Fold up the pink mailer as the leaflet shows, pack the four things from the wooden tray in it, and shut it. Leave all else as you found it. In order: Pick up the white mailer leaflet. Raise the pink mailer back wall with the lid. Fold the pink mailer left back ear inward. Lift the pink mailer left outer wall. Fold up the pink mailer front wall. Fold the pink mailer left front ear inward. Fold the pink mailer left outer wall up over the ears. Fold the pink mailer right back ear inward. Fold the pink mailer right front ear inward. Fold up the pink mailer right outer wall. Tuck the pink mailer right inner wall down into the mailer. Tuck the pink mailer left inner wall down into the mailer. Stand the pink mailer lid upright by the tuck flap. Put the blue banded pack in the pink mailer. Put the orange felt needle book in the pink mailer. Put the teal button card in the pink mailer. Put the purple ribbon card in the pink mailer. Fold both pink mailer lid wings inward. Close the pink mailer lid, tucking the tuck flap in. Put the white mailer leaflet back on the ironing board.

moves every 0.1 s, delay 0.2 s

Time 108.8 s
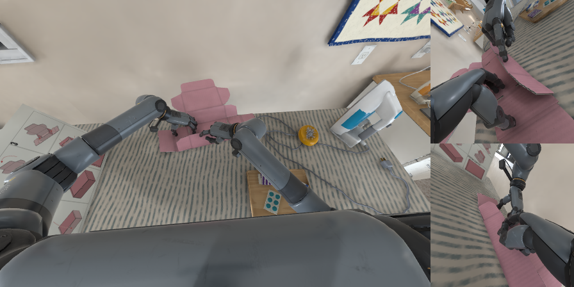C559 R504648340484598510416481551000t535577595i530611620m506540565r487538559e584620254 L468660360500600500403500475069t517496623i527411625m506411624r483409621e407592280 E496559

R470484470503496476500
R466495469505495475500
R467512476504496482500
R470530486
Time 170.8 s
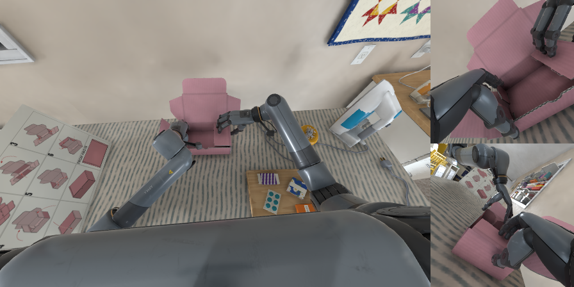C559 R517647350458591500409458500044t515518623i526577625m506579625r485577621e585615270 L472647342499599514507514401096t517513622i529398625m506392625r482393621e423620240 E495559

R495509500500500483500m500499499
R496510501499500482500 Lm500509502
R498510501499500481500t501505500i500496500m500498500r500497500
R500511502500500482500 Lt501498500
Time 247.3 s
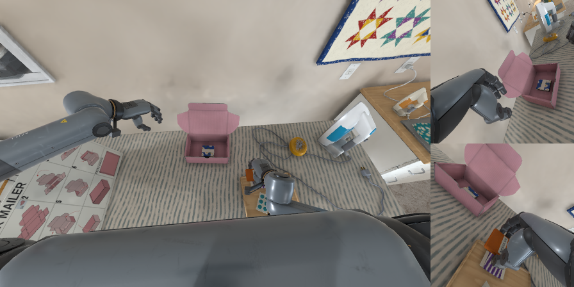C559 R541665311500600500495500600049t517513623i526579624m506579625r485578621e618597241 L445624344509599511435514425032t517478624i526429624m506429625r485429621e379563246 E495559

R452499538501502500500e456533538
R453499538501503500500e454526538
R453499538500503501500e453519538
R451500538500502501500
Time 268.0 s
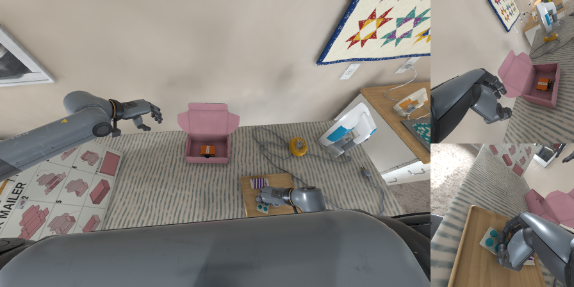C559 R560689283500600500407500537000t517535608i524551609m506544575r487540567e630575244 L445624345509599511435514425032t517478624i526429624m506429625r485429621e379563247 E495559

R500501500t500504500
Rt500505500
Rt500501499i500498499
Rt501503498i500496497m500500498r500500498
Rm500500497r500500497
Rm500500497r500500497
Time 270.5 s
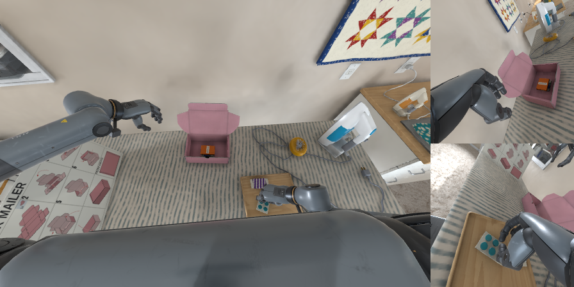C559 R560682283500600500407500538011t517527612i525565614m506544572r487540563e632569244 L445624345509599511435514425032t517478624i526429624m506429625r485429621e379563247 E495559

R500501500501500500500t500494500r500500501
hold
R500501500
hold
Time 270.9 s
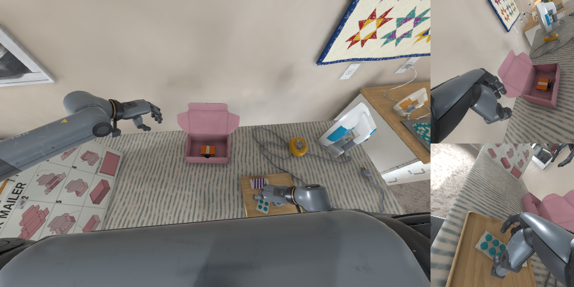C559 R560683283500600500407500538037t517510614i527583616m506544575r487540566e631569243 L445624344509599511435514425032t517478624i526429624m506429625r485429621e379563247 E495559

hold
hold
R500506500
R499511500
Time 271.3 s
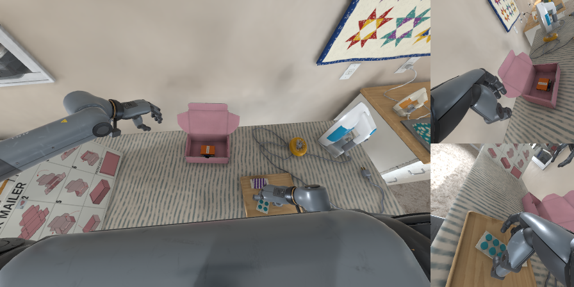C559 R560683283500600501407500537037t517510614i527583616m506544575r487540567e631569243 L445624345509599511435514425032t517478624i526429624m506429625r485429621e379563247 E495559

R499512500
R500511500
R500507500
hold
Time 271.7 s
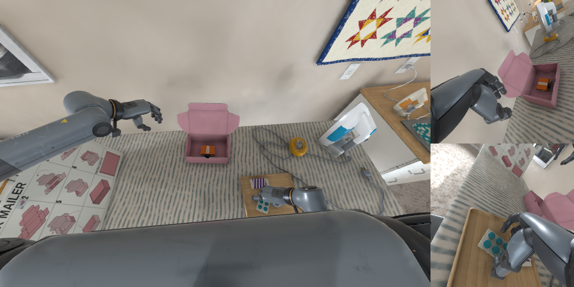C559 R560688283500600501407500537037t517510614i527583616m506544575r487540567e630574243 L445624345509599511435514425032t517478624i526429624m506429625r485429621e379563247 E495559

R500500500
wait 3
R500501500
hold
R500501500
R500501500
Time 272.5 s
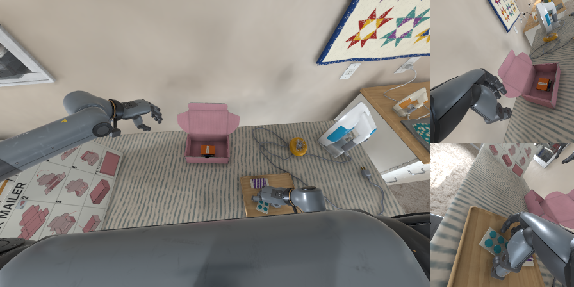C559 R560689283500600501407500537037t517510614i527583616m506544575r487540567e630575243 L445624345509599511435514425032t517478624i526429624m506429625r485429621e379563247 E495559

R500502500t500503496i500498496
Rt501505493i500496493
Ri500495494
R500499500t500505497i500495497
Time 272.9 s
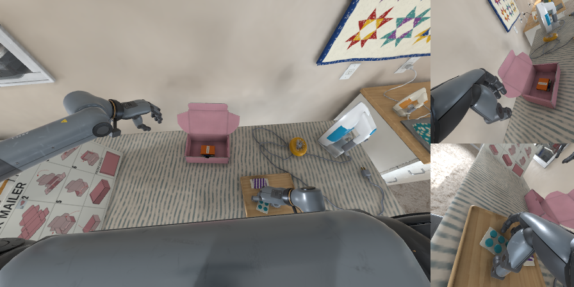C559 R560690283500600501407500537033t517513611i527580612m506544575r487540567e630575243 L445624345509599511435514425032t517478624i526429624m506429625r485429621e379563247 E495559

Rt500505499i500495499
Rt500505500i500495500
Rt500504500i500495500
Rt500503500i500495500
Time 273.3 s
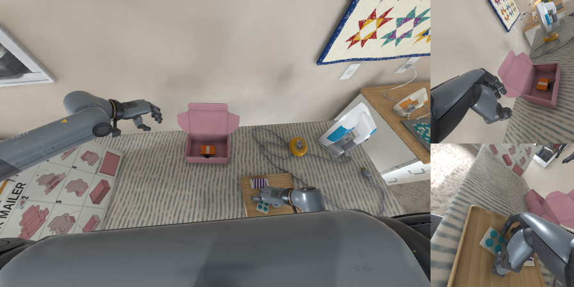C559 R560689283500600501407500537024t518519607i526574609m506544575r487540567e630575243 L445624345509599511435514425032t517478624i526429624m506429625r485429621e379563247 E495559

Ri500495500
Rt500502500i500495500
Rt500503500i500495500
Rt500503500i500495500
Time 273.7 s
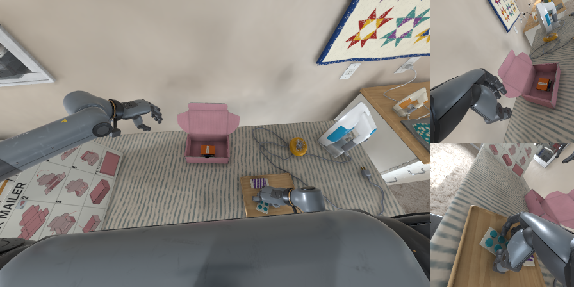C559 R560689283500600501407500537017t518522608i526567609m506544575r487540567e630575243 L445624345509599511435514425032t517478624i526429624m506429625r485429621e379563247 E495559

Rt500504500i500495500
Rt500504500i500495500
Rt500504500i500495500
Rt500504500i500495500
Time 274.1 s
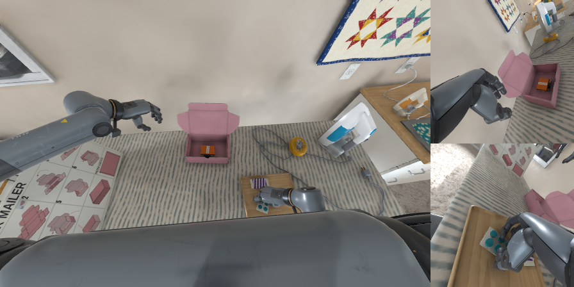C559 R560689283500600501407500537009t518526608i525561609m506544575r487540567e630575243 L445624345509599511435514425032t517478624i526429624m506429625r485429621e379563247 E495559

Rt500503500i500495500
Rt499503500i499495500
Rt499503500i499495500
Rt500504500i500496500
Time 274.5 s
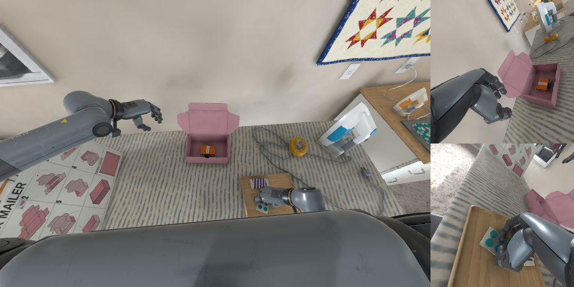C559 R560689283500600501407500537002t518531608i525555609m506544575r487540567e630575243 L445624345509599511435514425032t517478624i526429624m506429625r485429621e379563247 E495559

Rt500505500i500497500
R500501500t500505500
Rt500505500
R500501500t500504500
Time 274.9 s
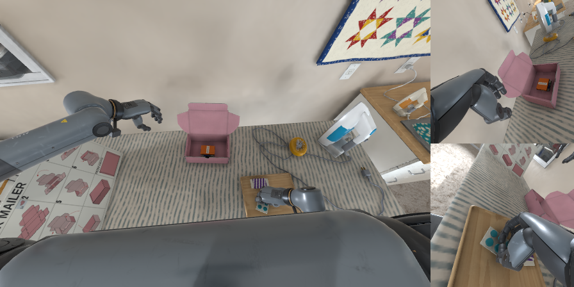C559 R560689283500600501407500537000t517536608i524550609m506544575r487540567e630575243 L445624345509599511435514425032t517478624i526429624m506429625r485429621e379563247 E495559

Rt500504500
Rt500502500
Rt501501499i500497498m500500499r500500499
Rt501503498i500496497m500500497r500500497
hold
R500501500m500500497r500500497
Rm500500497r500500497
R500499500i500497499m500500497r500500497
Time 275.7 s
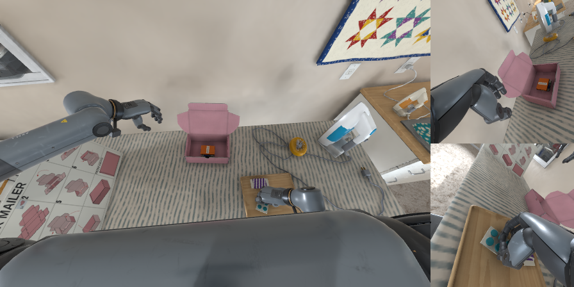C559 R560690283500600501407500537000t517539607i524550608m506544571r487540563e630575243 L445624345509599511435514425032t517478624i526429624m506429625r485429621e379563247 E495559

R500496500m500500497r500500497
R500493500m500500497
R500491500m500500497r500501498
R500490500t501501499i500498499
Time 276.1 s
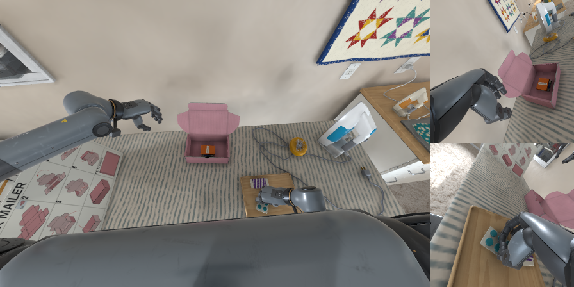C559 R560688283500600501407500537000t517539607i524550608m506544567r487540560e630574243 L445624345509599511435514425032t517478624i526429624m506429625r485429621e379563247 E495559

R500488500m500500501r500501500
R500487500r500500501
R500492500t500501499i500499499m500500502r500500502
hold
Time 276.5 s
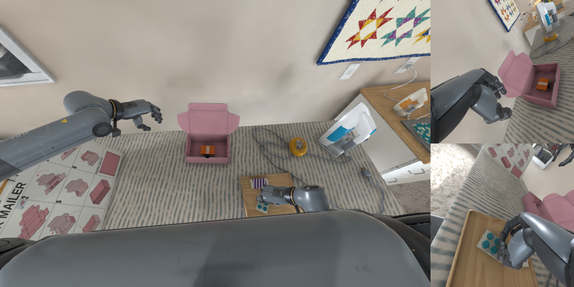C559 R560683283500600501407500537000t517538607i524550608m506544567r487541559e631569243 L445624345509599511435514425032t517478624i526429624m506429625r485429621e379563247 E495559

R500500500m500500501
Rt500502500
Rt500501500
R501502500t500494504i501507504m500500502r500500502
R501503500499499500500t500481508i502522508m500500505r500499504
R500502500t500472508i502530508m500500506r500499505
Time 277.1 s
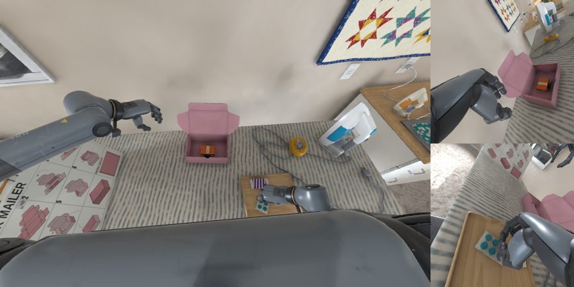C559 R560682283500600501407500537000t517538607i524550608m506544568r487541561e631569243 L445624345509599511435514425032t517478624i526429624m506429625r485429621e379563247 E495559

Ri502525504r500499504
Rt500487501i501514501
Rt500495501i500505500r500500501
Rt500499499i500501499
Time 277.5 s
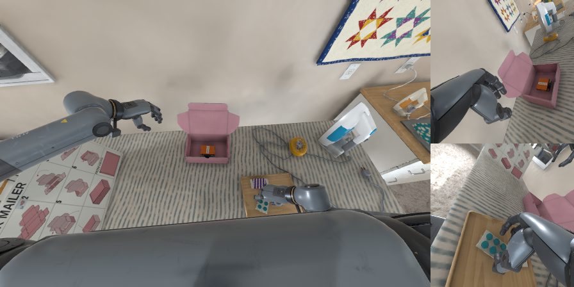C560 R560683283500600500407500537035t517511616i527581617m506544574r487540566e631569245 L445624344509599511435514425032t517478624i526429624m506429625r485429621e379563246 E495559

hold
hold
hold
R499505500500501500500
R499511500
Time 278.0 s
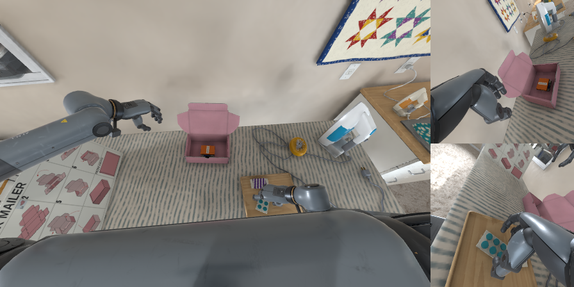C559 R560683283500600500407500537038t517509615i527583616m506544575r487540567e631569245 L445624345509599511435514425032t517478624i526429624m506429625r485429621e379563247 E495559

R499513500
R499511500
R500507500
hold
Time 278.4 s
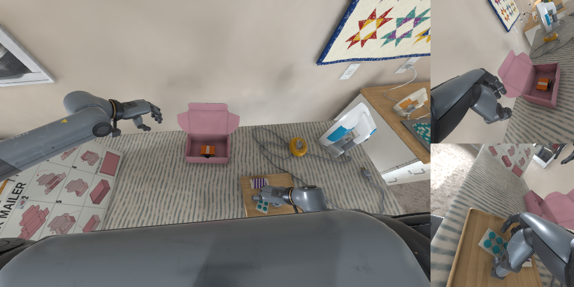C559 R559688283500600500407500537038t517509615i527583616m506544575r487540567e630574244 L445624345509599511435514425032t517478624i526429624m506429625r485429621e379563247 E495559

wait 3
R500501500
hold
R500501500
hold
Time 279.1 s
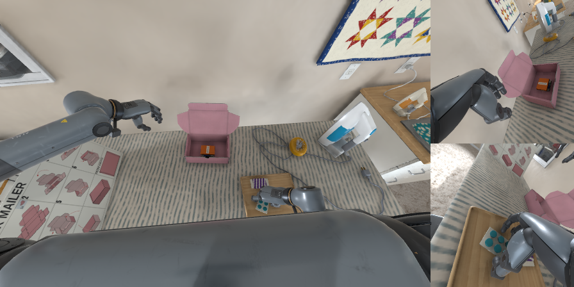C559 R559689283500600500407500537038t517509615i527583616m506544575r487540567e630574244 L445624345509599511435514425032t517478624i526429624m506429625r485429621e379563247 E495559

R500501500
hold
Rt501500501i500501501
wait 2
Rt501505494i500496494
Rt500505493
Rt500504494i500496494
Rt500504497i500496497
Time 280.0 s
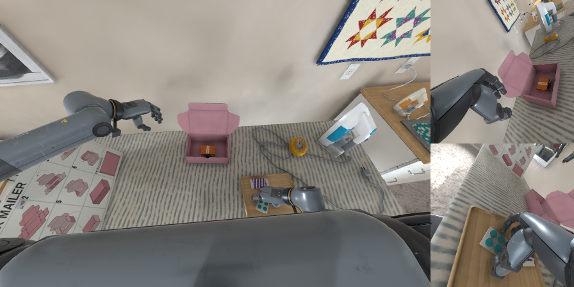C559 R559689283500600500407500537032t518513610i527579612m506544575r487540567e630575244 L445624345509599511435514425032t517478624i526429624m506429625r485429621e379563247 E495559

Rt500505499i500495499
Ri500495500
Rt500504500i500495500
Rt500503500i500495500
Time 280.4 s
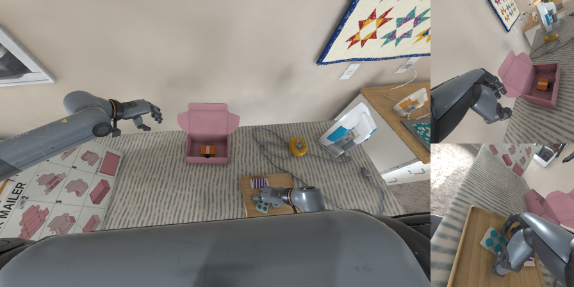C559 R559689283500600500407500537024t517518608i526574609m506544575r487540567e630575244 L445624345509599511435514425032t517478624i526429624m506429625r485429621e379563247 E495559

Rt500503500i500495500
Rt500503500i500495500
Rt500503500i500495500
Rt500503500i500495500
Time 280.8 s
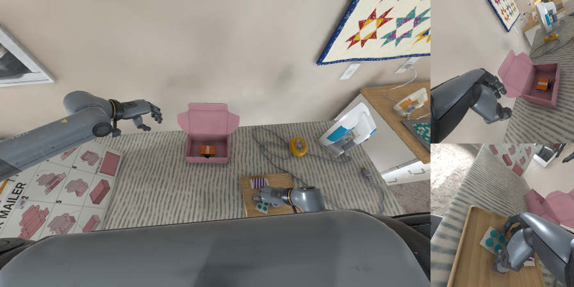C559 R559689283500600500407500537017t518522608i526568609m506544575r487540567e630575244 L445624345509599511435514425032t517478624i526429624m506429625r485429621e379563247 E495559

Rt500503500i500495500
Rt500503500i500495500
Rt500503500i500495500
Rt500504500i500495500
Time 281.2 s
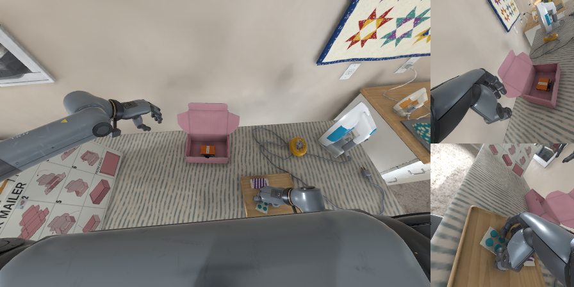C559 R559689283500600500407500537010t518526608i525561609m506544575r487540567e630575244 L445624345509599511435514425032t517478624i526429624m506429625r485429621e379563247 E495559

Rt499504500i499495500
Rt499504500i499495500
Rt500504500i500495500
Rt500504500i499495500
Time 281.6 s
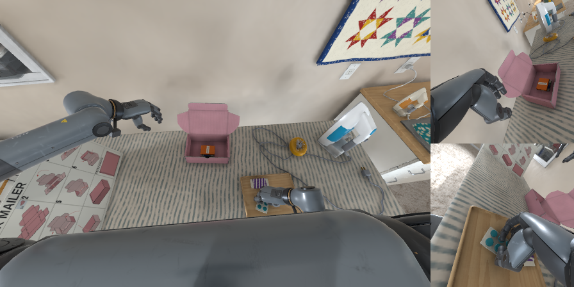C559 R559689283500600500407500537002t517531608i525555609m506544575r487540567e630575244 L445624345509599511435514425032t517478624i526429624m506429625r485429621e379563247 E495559

Rt500504500
Rt500505500
R500501500t500505500
Rt500505500
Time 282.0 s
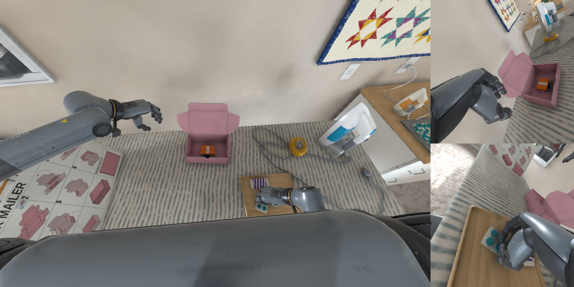C559 R559689283500600500407500537000t517536608i524550609m506544575r487540567e630575244 L445624345509599511435514425032t517478624i526429624m506429625r485429621e379563247 E495559

R500501500t500505500
Rt500500499i500499499
Rt501502498i500496497m500500498r500500498
Rt501503498m500500497r500500497
R500501500i500496498m500500497r500500497
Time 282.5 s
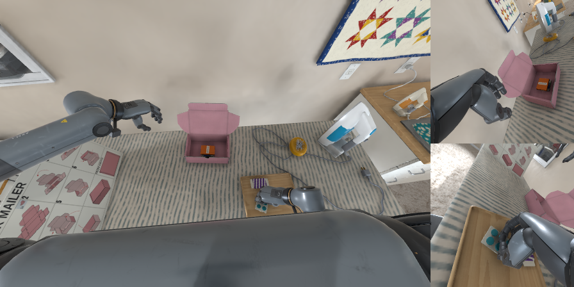C559 R559689283500600500407500537000t517539607i524550609m506544574r487540566e630575244 L445624345509599511435514425032t517478624i526429624m506429625r485429621e379563247 E495559

Rm500500497r500500497
Rm500500497r500500497
R500497500t501507496i499493495m500500497r500500497
R500493500t503513493i499487491m500500497r500501498
R499490500t504517489i499484487m500500497r500501498
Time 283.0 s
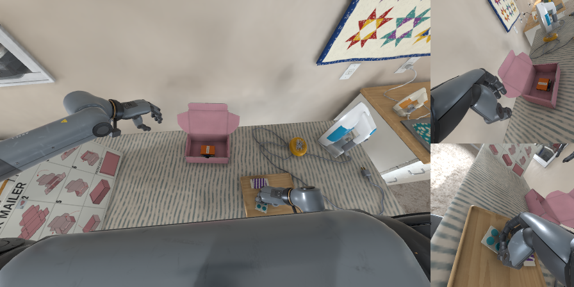C559 R559689283500600500407500537000t517539607i524550609m506544569r487540562e630575244 L445624345509599511435514425032t517478624i526429624m506429625r485429621e379563247 E495559

R500489500501501499500m500500497r500501498
R500491500t504512493i499489491m500500499r500500499
R500496499t502497503i500506501m500500503r500499503
Rt500479507i502521505m500499507r500499506
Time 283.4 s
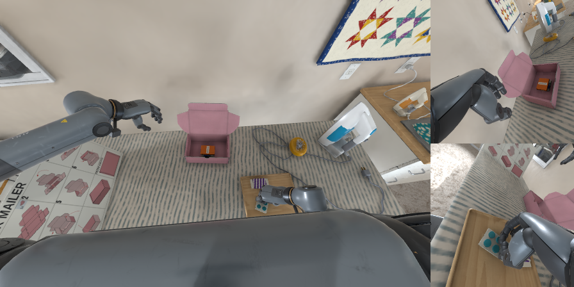C559 R559685283501600500408500538000t515541606i524548607m506544566r487541559e631571243 L445624344509599511435514425032t517478624i526429624m506429625r485429621e379563247 E495559

Rt501474505i503531505m500499508
Rt501476503i502526504m500500506r500500505
hold
hold
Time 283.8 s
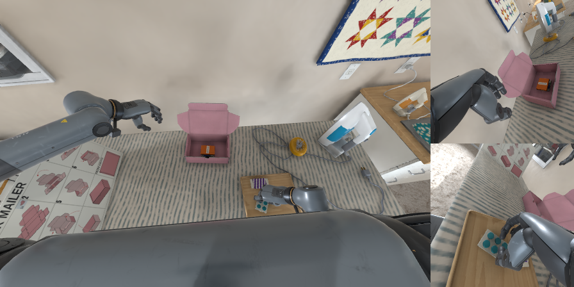C559 R559685283501600501408500538021t516520612i526573613m506543573r487540565e631571243 L445624345509599511435514425032t517478624i526429624m506429625r485429621e379563247 E495559

Ri500501500
hold
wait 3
R499504501
R497509502
